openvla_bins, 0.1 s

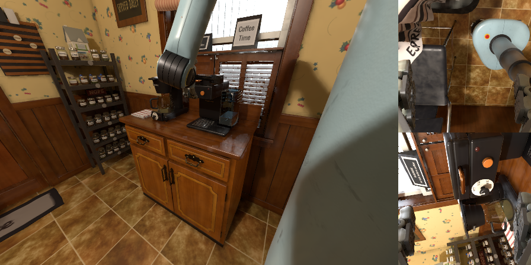R -22 -209 526, 15 -29 95, -9 95 30, 104. L -337 120 -247, 0 90 44, 52 -38 77, 104. Camera 345, 0 -90 -44

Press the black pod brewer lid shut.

done
